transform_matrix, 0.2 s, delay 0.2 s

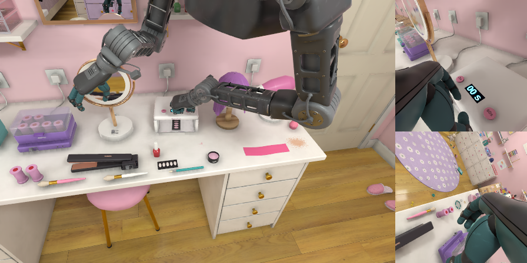R 397 -124 298, 6 -39 -92, 99 12 1, 60, tips 15 9 124, 24 84 125, 6 84 125, -10 40 66. L 59 -157 126, -24 -30 -92, -76 64 -1, 14, tips 17 -24 107, 18 -63 108, 6 -43 74, -10 -40 66. Base. Camera 438 561 730, -40 -63 -66, -86 51 4
right matrix: -0.109 0.992 0.060 0.397 0.913 0.124 -0.389 -0.124 -0.393 0.012 -0.919 0.298; gripper: 0.060; thumb: 0.015 0.009 0.124; index: 0.024 0.084 0.125; middle: 0.006 0.084 0.125; ring: -0.010 0.040 0.066
left matrix: -0.598 -0.765 -0.241 0.059 -0.703 0.645 -0.300 -0.157 0.385 -0.010 -0.923 0.126; gripper: 0.014; thumb: 0.017 -0.024 0.107; index: 0.018 -0.063 0.108; middle: 0.006 -0.043 0.074; ring: -0.010 -0.040 0.066
base: 0.000 0.000 0.000

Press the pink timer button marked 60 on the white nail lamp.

right matrix: -0.109 0.992 0.060 0.397 0.913 0.124 -0.389 -0.125 -0.393 0.012 -0.919 0.298; thumb: 0.014 0.008 0.124
left matrix: -0.740 -0.617 -0.267 0.022 -0.579 0.787 -0.214 -0.187 0.342 -0.004 -0.940 0.108; gripper: 0.004; thumb: 0.018 -0.031 0.107; index: 0.019 -0.055 0.108; middle: 0.006 -0.044 0.075
